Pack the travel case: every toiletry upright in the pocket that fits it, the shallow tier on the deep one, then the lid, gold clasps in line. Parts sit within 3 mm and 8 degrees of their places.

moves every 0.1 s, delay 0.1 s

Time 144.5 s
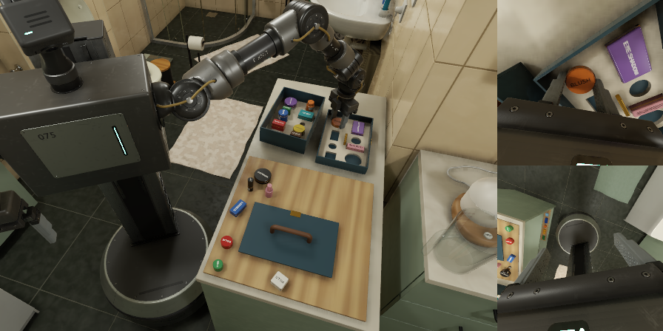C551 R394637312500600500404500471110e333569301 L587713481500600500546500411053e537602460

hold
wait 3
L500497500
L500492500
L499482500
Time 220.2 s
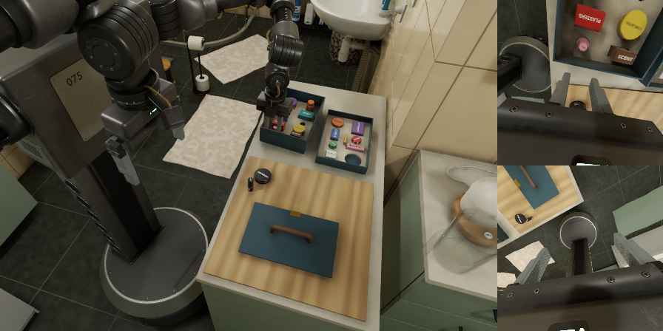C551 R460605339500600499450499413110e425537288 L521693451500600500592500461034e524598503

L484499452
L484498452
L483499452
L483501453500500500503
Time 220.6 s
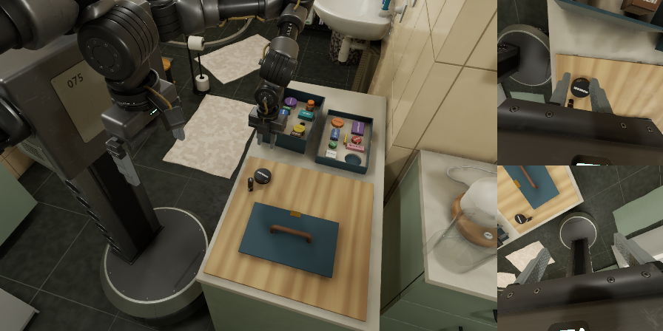C551 R461605339500600499450499413110e424537289 L514693431500600500592500461033e533598480

L481501455
L479501459e502501445
L481501466500500500494
L486502475
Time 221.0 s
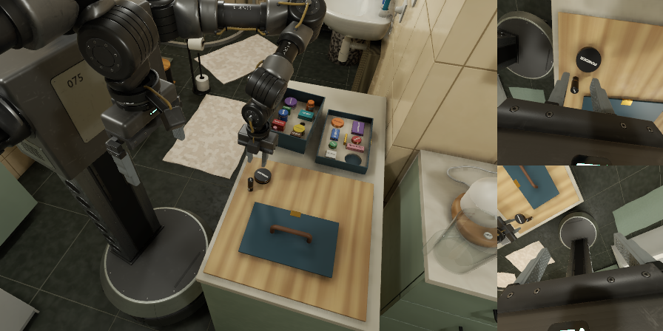C551 R461605339500600499450499413110e424537289 L506694410500600501592500461036e536599455

L491506484
L496512491
L499517496
L500519497
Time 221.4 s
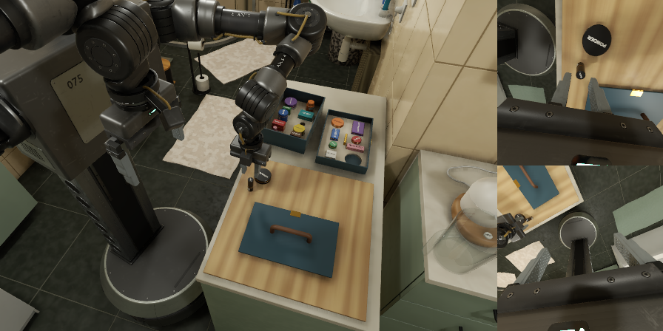C551 R460605339500600499450500413110e424537289 L502696402500600501592500462031e535601445

L500520498
L499521499
L499518499
L500513500
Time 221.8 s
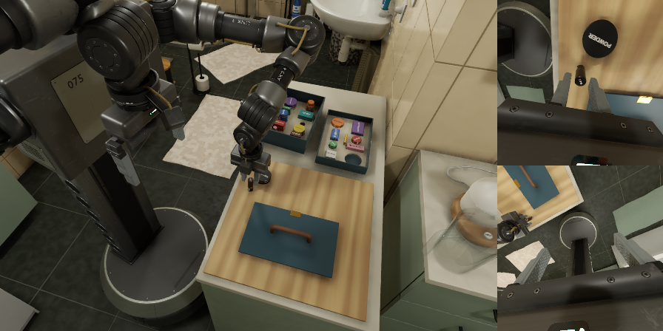C551 R460605339500600499450500413110e424537289 L502703401500600501592500461031e535608444

L500508500
L500504500
hold
hold
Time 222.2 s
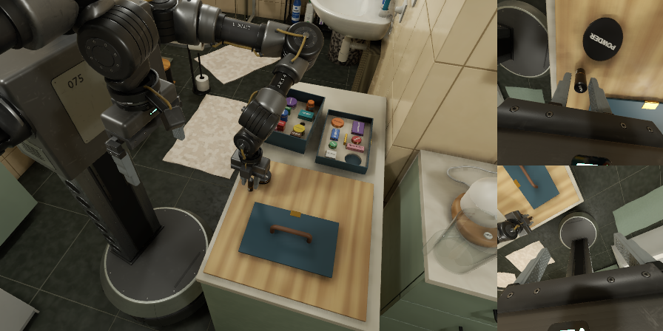C551 R460605339500600499450500413110e424537289 L502709401500600501592500461031e534612444

L500500500
hold
hold
L500500500500500500469
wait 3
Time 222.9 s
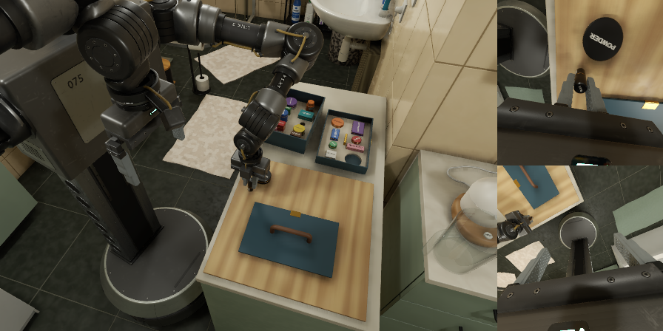C551 R460605339500600499450500413110e424537289 L502709401500600501592500461020e534612444

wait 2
L500498500
L500496501
L500490501
L500484501e502485501
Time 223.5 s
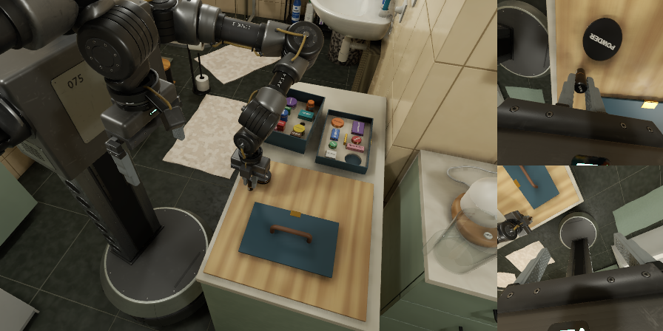C551 R460605339500600500450500413110e424537289 L502708401500600501592500461018e534611444

L500478501e503480502
L501475502e502478502
L502474502
L504474504
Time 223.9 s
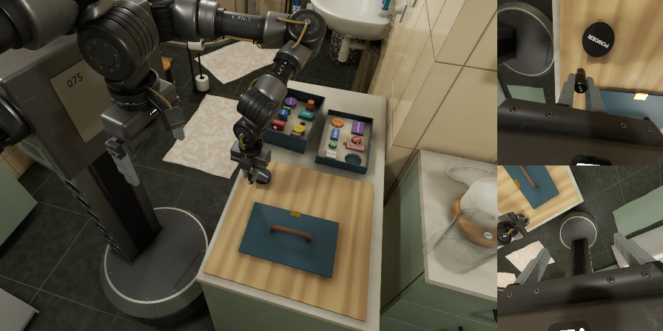C551 R460605339500600500450500413110e424537289 L502698402500600500592500461018e535604444

L508477510
L514480517
L520486524
L525492530
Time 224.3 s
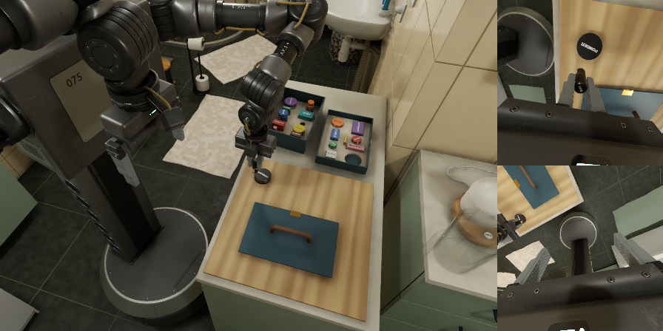C551 R460605339500600500450500413110e424537288 L505690406500600501592500461018e536596451

L528497534
L529500536e495496549
L529500538e492496549
L529499539e490497549
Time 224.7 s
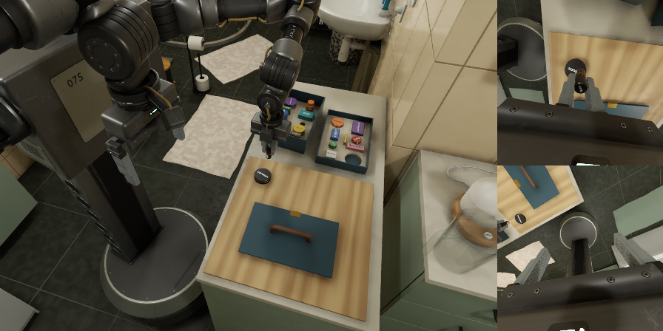C551 R461605339500600500450500413110e424537289 L518688421500600500592500461018e535594470

L528499539
L529500540
L528502541
L529499542
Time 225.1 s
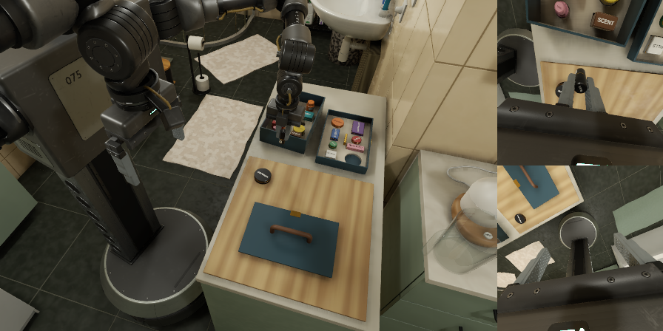C551 R460605339500600499450500413110e425536288 L528688435500600500592500461018e530593490

L528500542
L527501542
L524501542
L523500541
